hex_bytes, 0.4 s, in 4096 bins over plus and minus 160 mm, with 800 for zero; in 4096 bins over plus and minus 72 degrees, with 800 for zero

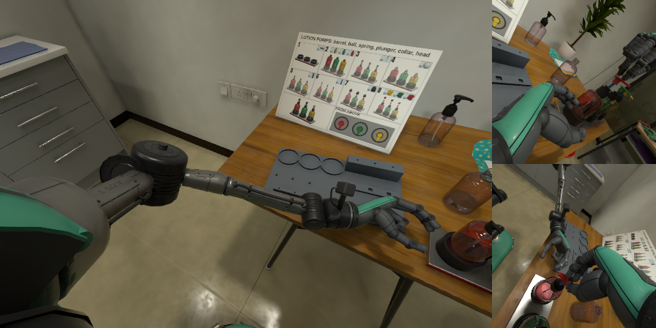R 421 313 177, -4 100 1, -81 -4 59, 4, tips 15 37 124, 24 56 125, 6 56 125, -10 40 66, -21 39 59. L 329 440 194, 72 14 -68, -68 -1 -73, 45, tips 15 -17 124, 24 -77 125, 6 -77 125, -10 -40 66, -22 -39 60. Base. Head 27 39. Camera 1268, -5 73 68, 100 7 0

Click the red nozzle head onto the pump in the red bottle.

8017FB821800800800F4780080080080080080080080080080080080080080080080080080080080080087C800800800800800800800800800800800800800800800800800800800800
